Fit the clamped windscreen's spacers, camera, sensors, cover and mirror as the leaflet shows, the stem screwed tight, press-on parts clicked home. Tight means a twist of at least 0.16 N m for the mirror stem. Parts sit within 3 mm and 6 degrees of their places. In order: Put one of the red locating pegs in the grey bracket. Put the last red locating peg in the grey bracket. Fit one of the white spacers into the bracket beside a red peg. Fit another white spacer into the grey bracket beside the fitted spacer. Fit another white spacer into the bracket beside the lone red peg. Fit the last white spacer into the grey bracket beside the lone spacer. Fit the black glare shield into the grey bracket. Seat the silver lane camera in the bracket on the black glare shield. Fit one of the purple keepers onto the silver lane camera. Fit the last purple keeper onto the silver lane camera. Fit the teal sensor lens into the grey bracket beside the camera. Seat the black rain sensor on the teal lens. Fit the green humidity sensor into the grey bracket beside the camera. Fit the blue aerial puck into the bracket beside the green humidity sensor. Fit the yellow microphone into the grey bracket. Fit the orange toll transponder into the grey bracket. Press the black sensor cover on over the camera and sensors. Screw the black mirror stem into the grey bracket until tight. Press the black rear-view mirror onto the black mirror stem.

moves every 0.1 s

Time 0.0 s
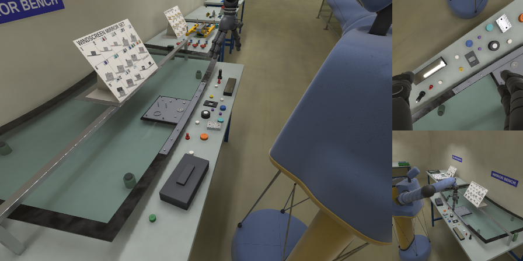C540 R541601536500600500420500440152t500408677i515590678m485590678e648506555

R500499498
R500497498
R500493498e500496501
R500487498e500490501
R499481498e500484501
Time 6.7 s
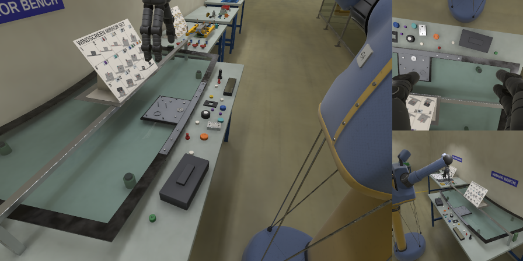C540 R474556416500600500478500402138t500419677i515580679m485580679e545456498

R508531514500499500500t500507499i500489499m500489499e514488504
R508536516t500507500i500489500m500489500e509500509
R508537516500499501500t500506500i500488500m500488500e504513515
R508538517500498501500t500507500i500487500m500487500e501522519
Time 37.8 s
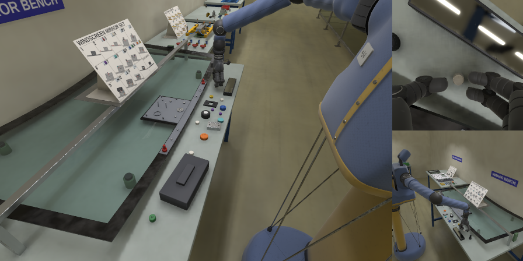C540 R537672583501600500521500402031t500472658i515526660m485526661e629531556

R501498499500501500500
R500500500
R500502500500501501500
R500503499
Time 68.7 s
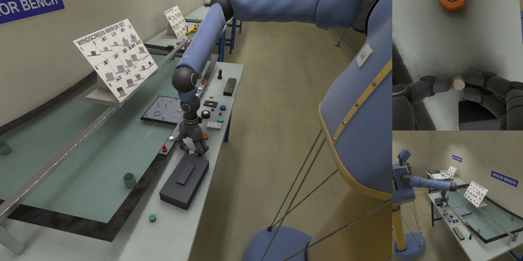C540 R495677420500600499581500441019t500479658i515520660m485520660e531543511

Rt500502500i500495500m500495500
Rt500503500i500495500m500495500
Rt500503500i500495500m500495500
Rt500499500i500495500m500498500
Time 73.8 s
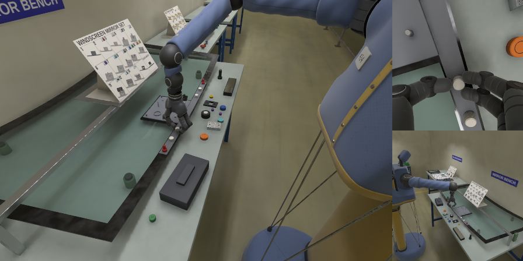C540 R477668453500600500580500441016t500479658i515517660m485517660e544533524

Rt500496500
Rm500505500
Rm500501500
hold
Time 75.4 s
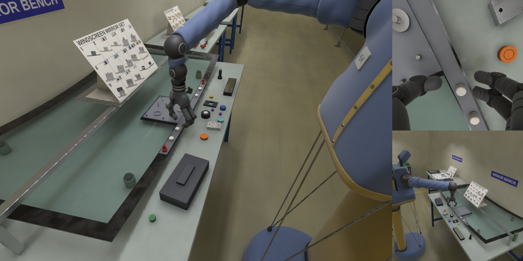C540 R483661461500600501570501429053t500462662i515537666m485537665e551530529

R523499536500518500500i500501500e534500523
R523500536500518500500
R523501536500518500500t500499501
R523502536500518500500
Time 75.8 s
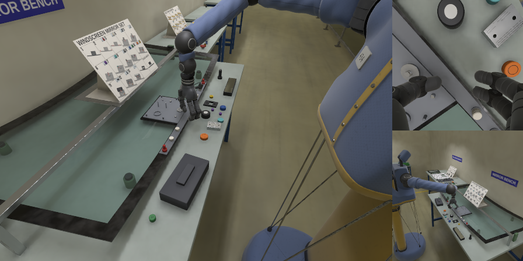C540 R492661477499600500549500413054t500461663i515538666m485538665e566531539

R523503536500518500500
R523503536500518500500e535503516
R522502536500518500500e535500515
R522502537500518500500
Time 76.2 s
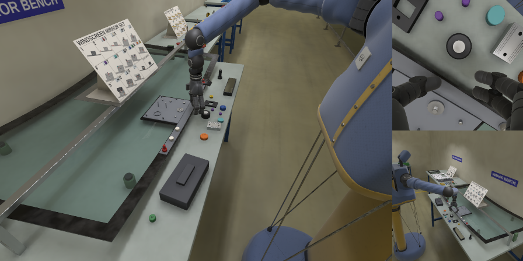C540 R501663493499600500524500403054t500461664i515538666m485538665e582531546

R523502536500518499500
R524502537501518499500
R523503536501518500500
R523504536500518500500e535503509
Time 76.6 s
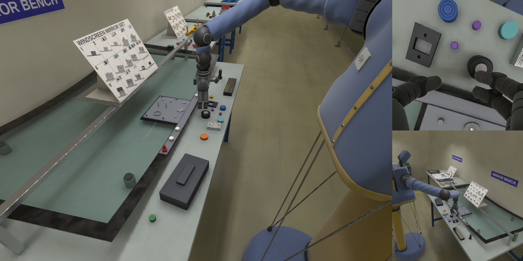C540 R511665509500600500498500400054t500461664i515538666m485538665e598533551

R522504536500518500500e534501508
R522505535501517500500e529500506
R521507532501516500500
R516506525500513500500
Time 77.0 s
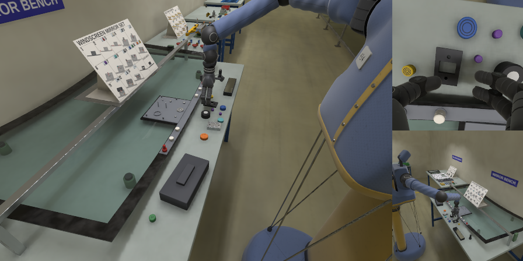C540 R520668523500600500474500403054t500461664i515538666m485538665e610533554

R511509517500510500500
R505506508501505500500
R502502502501502500500
R501498499
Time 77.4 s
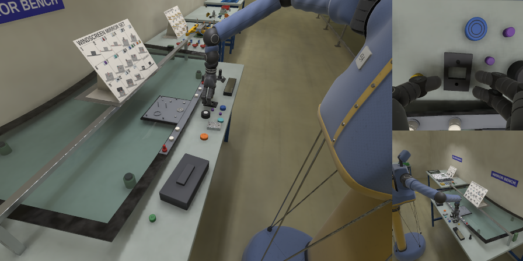C540 R522671527500600500467500406054t500461664i515538666m485538665e614535554

hold
R501498499
hold
hold
R500500500
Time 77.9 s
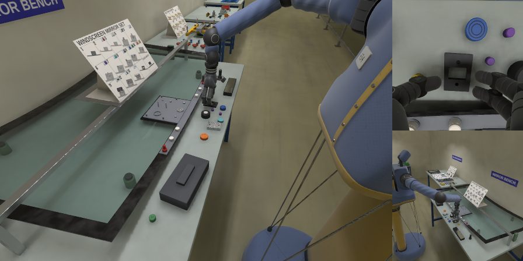C540 R522671527500600501467501406054t500461664i515538666m485538665e614535554

R500502500
R500504500
R500504499
R501504499
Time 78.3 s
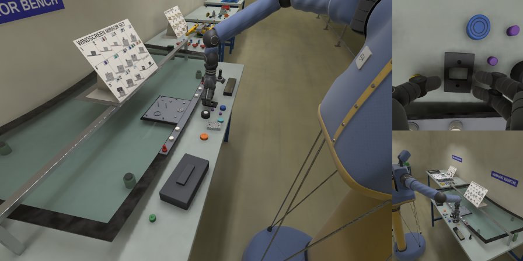C540 R521673527500600501467501405054t500461664i515538666m485538665e613535554

R501504498
R501505498
R500504499
R501504499
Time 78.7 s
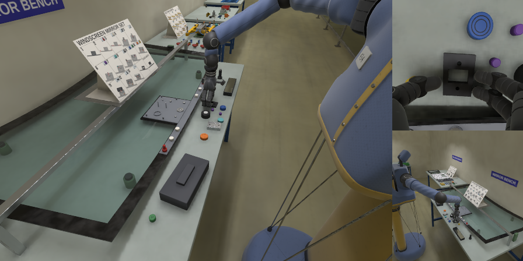C540 R521675527500600501467501405054t500461664i515538666m485538665e612536554

R501503499
hold
R501498499
hold
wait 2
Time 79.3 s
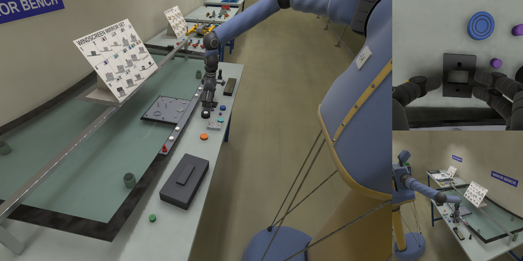C540 R522676527500600501467501405054t500461664i515538665m485538665e612537554

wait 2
Rt500503497i500495495m500495495
Rt500505495
R500498499i500496496m500496496
Ri500497499m500497499
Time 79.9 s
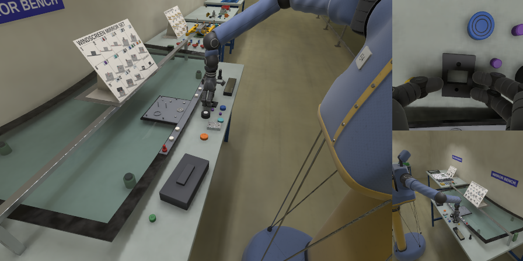C540 R522676527500600501467501405045t500465659i515533661m485533660e612537554

Rt500496504i500495500m500495500
Ri500494500m500495500
Rt500500501i500499499m500500499
Rt500505498i500500499m500500499
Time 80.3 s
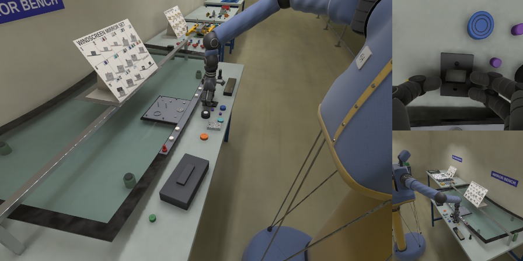C540 R522676527500600501467501405046t500461662i515530661m485530661e612536554

hold
Rt500505496i500498499m500497499
hold
Rt500504497i500497499
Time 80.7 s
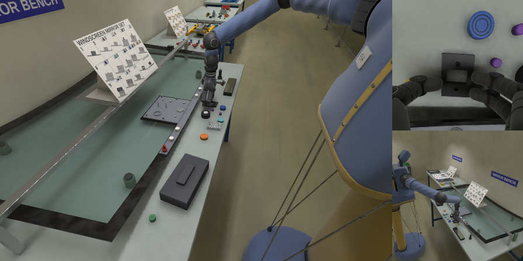C540 R522676527500600501467501405045t500464659i515531660m485531660e612536554

Rt500505498
R501496498
R501487498
R499476498
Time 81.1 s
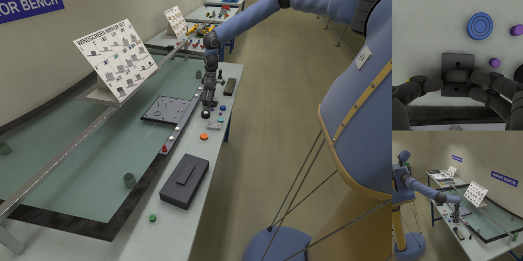C540 R522674527500600501467501406045t500464659i515531660m485531660e613536554

R492468496
R483466493
R469471489500499500500
R457479485
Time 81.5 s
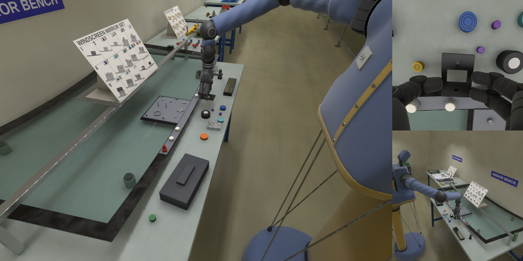C540 R514662525499600500468500405045t500464659i515531660m485531660e610533554

R451486482500499499500e449494489
R449490482e448493486
R450491482500499500500
R450491482
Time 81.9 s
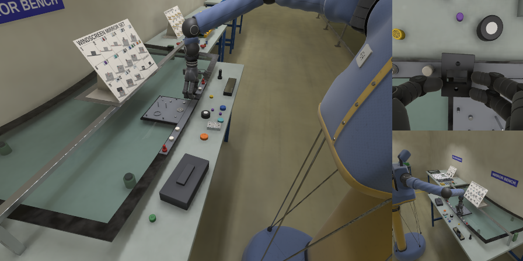C540 R493658518500600500469500405045t500464659i515531660m485531660e589531549

R450491482500499501500
R450491482
R450492482501499500500e451498476
R450493482501498500500e450498474
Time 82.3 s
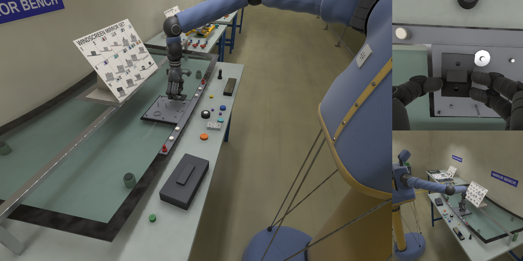C540 R471655511501600500470500405045t500464659i515531660m485531660e569530540

R451494482e454501473
R457497484e460504475
R469502488e469506479
R482503493
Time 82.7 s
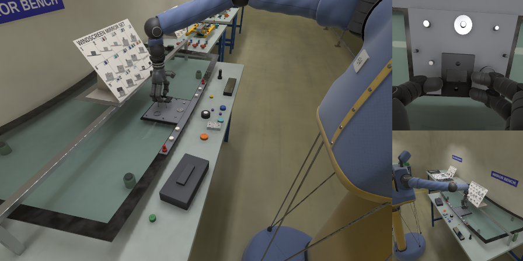C540 R453655505501600500471500404045t500464659i515531660m485531660e552531530

R493502497
R499502498
hold
R501497498500499501500
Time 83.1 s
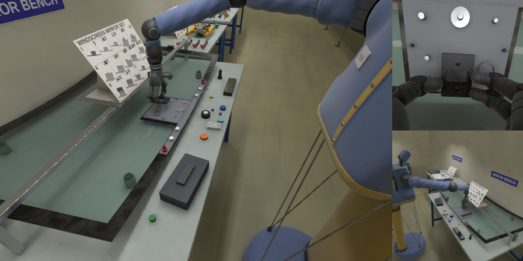C540 R451656505500600500472500404045t500464659i515531660m485531660e550531529

hold
R501498499
hold
R501499499
R500500498
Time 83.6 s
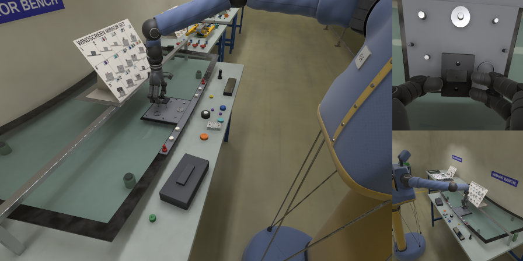C540 R451656504500600500472500404045t500464659i515531660m485531660e550531529

R500502498
R501504499
R501505499
R501504499
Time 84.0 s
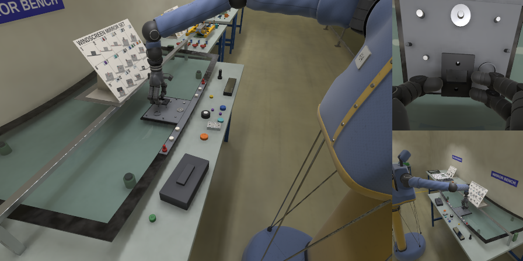C540 R451658504500600500472500404045t500464659i515531660m485531660e550533529

R501504499t500506497
R501504499
R501504499
R501503499
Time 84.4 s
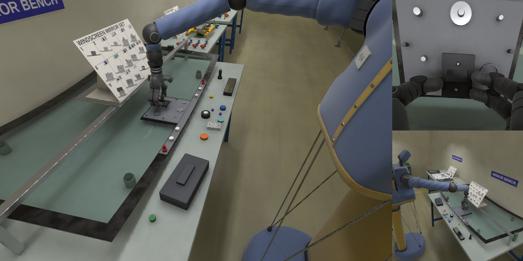C540 R451661504500600500472500404045t500464659i515532661m485532660e550534528

R501503499
R501504498
R501504498
R501504499
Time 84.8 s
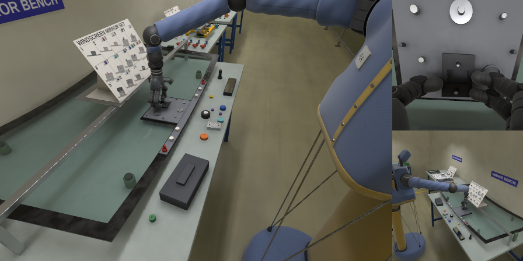C540 R451663504500600500472500404045t500464659i515532661m485532660e549535528

R501504499
R501505499
R501504498
R501504498
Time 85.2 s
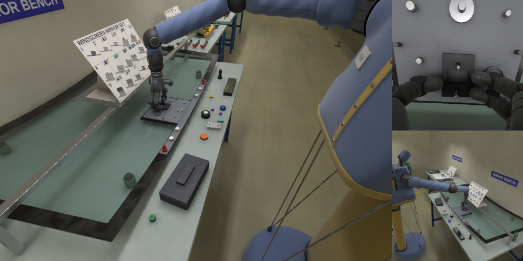C540 R451666504500600500472500404045t500464659i515532661m485532660e549537528

R500504499
R500504499
R501498499
hold
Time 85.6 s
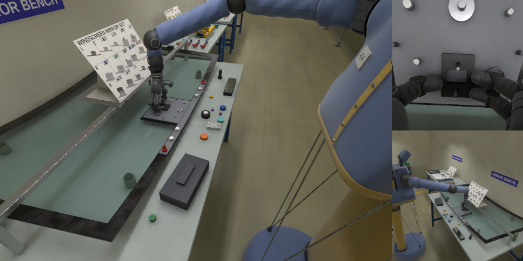C540 R451667504500600500472500404045t500464658i515532660m485532660e549538528

hold
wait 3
Rt500505499i500497500
Rt500502500i500499500m500498500
Rt500500501i500501500m500501500
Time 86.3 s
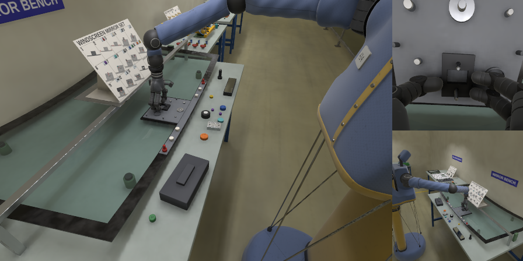C540 R451667504500600500472500404045t500464659i515532660m485532660e549537528

Rt500499502i500502500m500502500
Rt500498503i500503500m500503500
Ri500504503m500504503
hold
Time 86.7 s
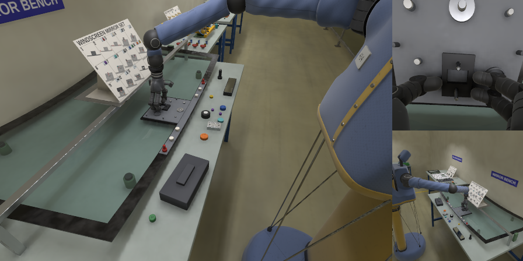C540 R451667504500600500472500404050t500462662i515535661m485535661e549537528

Rm500502502
hold
R500492499
R500486499501500499500
R501486498t500500499
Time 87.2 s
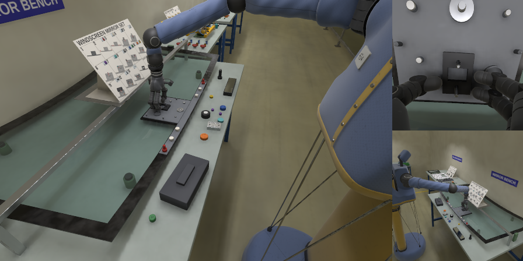C540 R451664505500600501472501404052t500462662i515537663m485536663e549536528

hold
hold
hold
R507494496t500499502i500502503m500502503
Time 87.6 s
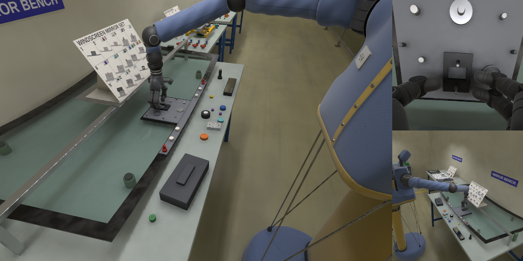C540 R451663504501600501472501404052t500462661i515537663m485536663e549536528

R515489492
R527489487500499500500
R538493482
R544498479500498500500e524500516
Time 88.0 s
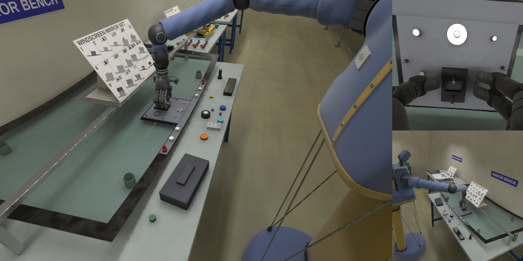C540 R461660500500600501473501404055t500461663i515539666m485539666e556534533

R546501477e524500515
R547502477499498500500e525502515
R547503477499498499500e523505513
R547503477499498499500e523505512
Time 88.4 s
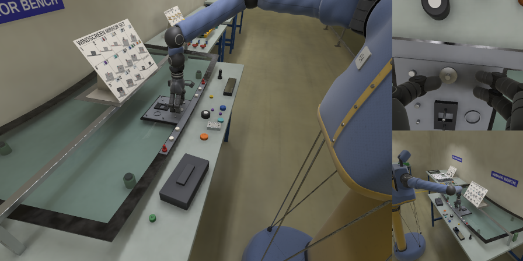C540 R480661490500600501476501403055t500461663i515539666m485539666e567534540

R547504476500498499500e522504511
R547504477e521505510
R547505477499498499500e520505509
R547505477499498499500
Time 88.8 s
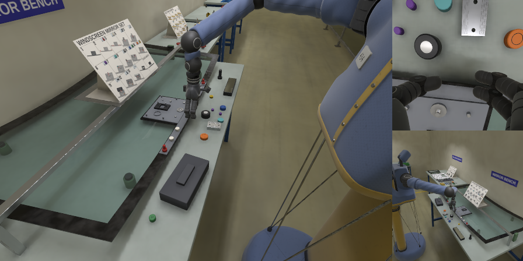C540 R500663481500600501479501402055t500461663i515539666m485539666e576535544

R547506477500498499500
R544507478
R539508481499498499500
R529509486
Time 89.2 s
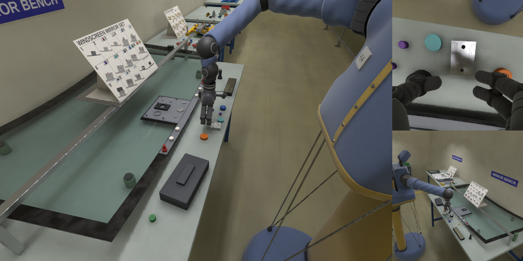C540 R518666472500600501481501402055t500461663i515539666m485539666e583539546

R519510490
R508506495500500500500e502503500
Re501499500
hold
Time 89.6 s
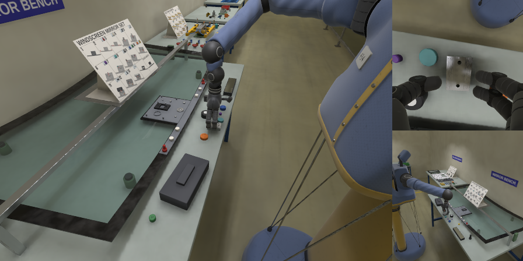C540 R522669470500600501482501402055t500461663i515539666m485539666e584540546

hold
R502490504
R502484512
R502487526499500501500
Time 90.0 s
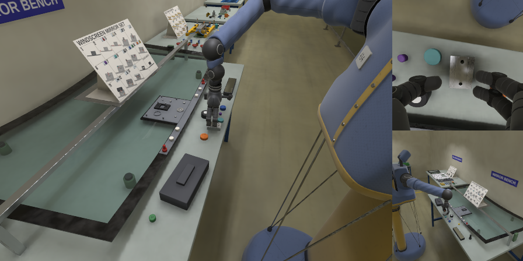C540 R523666472500600501482501402055t500461663i515539666m485539666e587538548

R502496537
R503506533500500500500
R502511520
R501508507
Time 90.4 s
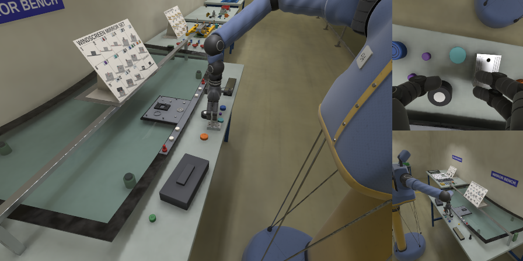C540 R524668485500600500482500402055t500461663i515539666m485539666e597538551

R500502501
hold
hold
hold
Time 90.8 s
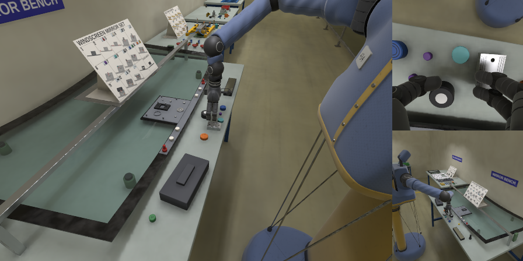C540 R524669486500600500482500402055t500461663i515539666m485539666e597539551

hold
R500491494e497495499
R500485486
R498488471
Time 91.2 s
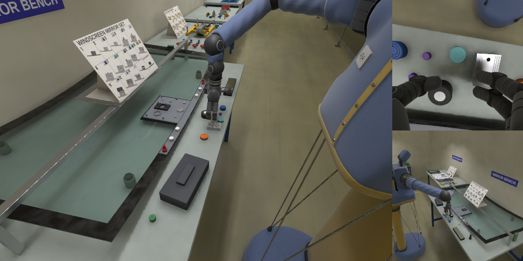C540 R523666483500600500482500402055t500461663i515539666m485539666e596537551

R499498461
R498507466
R499512479
R500509490
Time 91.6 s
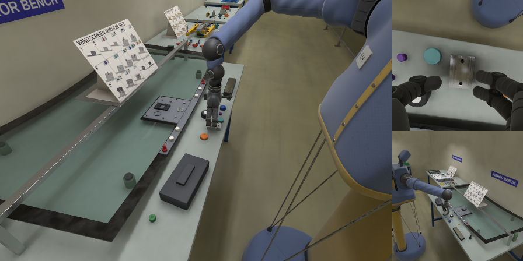C540 R522668471500600500482500402055t500461663i515539666m485539666e586540547

hold
hold
hold
hold
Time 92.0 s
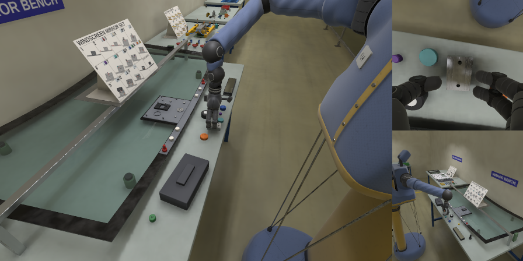C540 R523669470500600500482500402055t500461663i515539666m485539666e585541547

R501500499
R501502499e501498501
R501503499
R500504498
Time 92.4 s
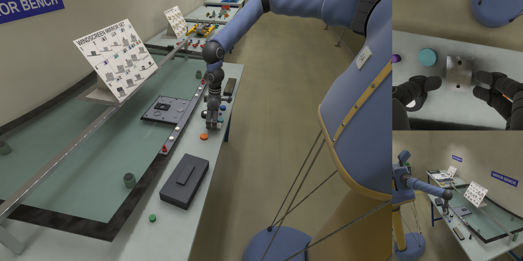C540 R522671470500600500482500402055t500461663i515539666m485539666e584540547

R501505498
R501505499
R501504499
R501504499
